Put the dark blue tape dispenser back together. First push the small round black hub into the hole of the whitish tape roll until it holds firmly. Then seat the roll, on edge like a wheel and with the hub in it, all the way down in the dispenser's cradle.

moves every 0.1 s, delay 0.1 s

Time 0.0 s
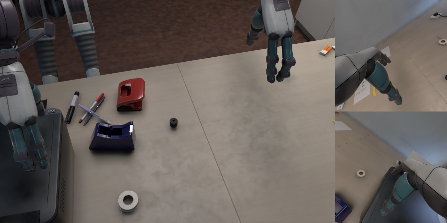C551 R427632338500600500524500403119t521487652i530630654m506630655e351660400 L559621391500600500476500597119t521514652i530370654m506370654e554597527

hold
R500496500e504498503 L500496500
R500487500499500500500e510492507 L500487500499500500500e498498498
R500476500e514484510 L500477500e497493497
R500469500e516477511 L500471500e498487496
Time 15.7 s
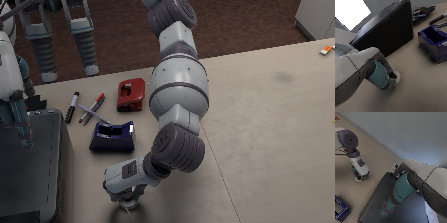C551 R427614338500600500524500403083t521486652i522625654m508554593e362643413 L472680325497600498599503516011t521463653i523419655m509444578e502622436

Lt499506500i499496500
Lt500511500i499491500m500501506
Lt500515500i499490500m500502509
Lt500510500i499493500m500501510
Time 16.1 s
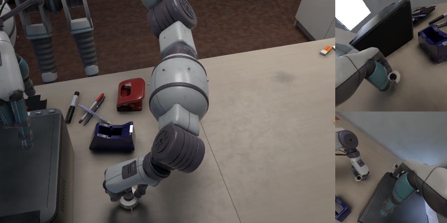C551 R427614338500600500524500403083t521486652i522625654m508554593e362643413 L472680325497600498599503516024t521473653i522412655m509445583e502622436

Lt500503500m500500507
Lm500500506
Lm500500503
Lm500500502
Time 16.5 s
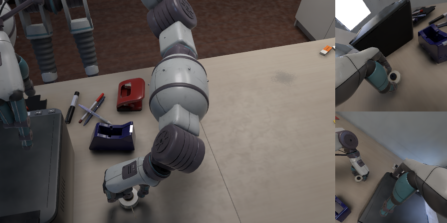C551 R427614338500600500524500403083t521486652i522625654m508554593e362643413 L472680325497600498599504516029t521476653i522408655m509446592e502622436

L502499498499500499500m500500501
L504495494498500497500
L508493489496500495500
L511494484495500493500
L513496481494499492500
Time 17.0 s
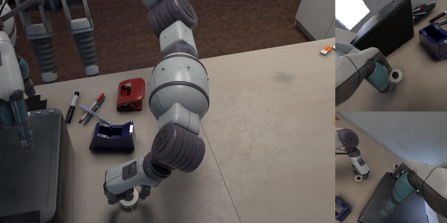C551 R427614338500600500524500403083t521486652i522625654m508554593e362643413 L475678322501600494599499515028t521476653i522408655m509446593e502620434

L514496480493499491500
L513499482493500492500
L511502486495500494500
L508503490
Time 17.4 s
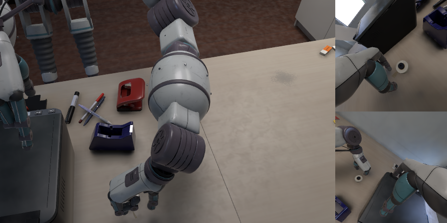C551 R427614338500600500524500403083t521486652i522625654m508554593e362643413 L481677314512598486598490516028t521476653i522408655m509446593e502617432

L504502495
L501501498499500499500
hold
hold
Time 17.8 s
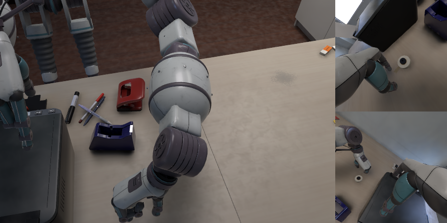C551 R427614338500600500524500403083t521486652i522625654m508554593e362643413 L482678312514598485598488517028t521476653i522408655m509446593e502617431

hold
L500500500
hold
hold
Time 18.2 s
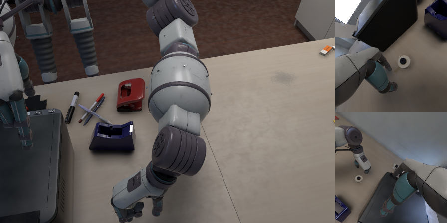C551 R427614338500600500524500403083t521486652i522625654m508554593e362643413 L482678312515598484598488517028t521476653i522408655m509446593e502617431

hold
hold
hold
hold
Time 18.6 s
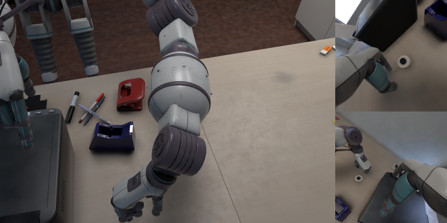C551 R427614338500600500524500403083t521486652i522625654m508554593e362643413 L482678312515598484598488517028t521476653i522408655m509446593e502617431

hold
hold
hold
hold
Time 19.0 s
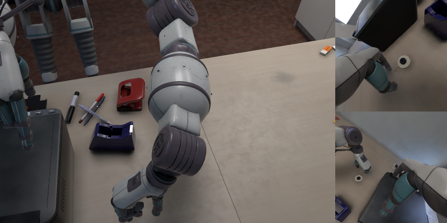C551 R427614338500600500524500403083t521486652i522625654m508554593e362643413 L482678312515598484598488517028t521476653i522408655m509446593e502617431

hold
hold
hold
hold
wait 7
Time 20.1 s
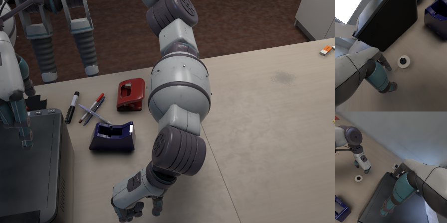C551 R427614338500600500524500403083t521486652i522625654m508554593e362643413 L482678312515598484598488517028t521476653i522408655m509446593e502617431

hold
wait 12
Lt500505501i501492501m499500508
Lt500518502i504480502m498492531
Lt500530500i508471500m497461554
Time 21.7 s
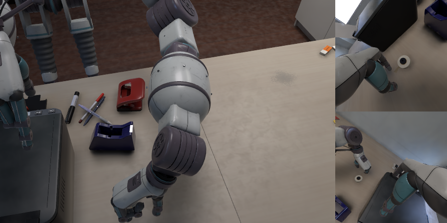C551 R427614338500600500524500403083t521486652i522625654m508554593e362643413 L482678312515598484598488517033t521478654i522404656m508446597e502617431

Lt501531498i510472498m499434551
Lt501522496m501435529
Li505491498m504465507
Lt500504499m503483500
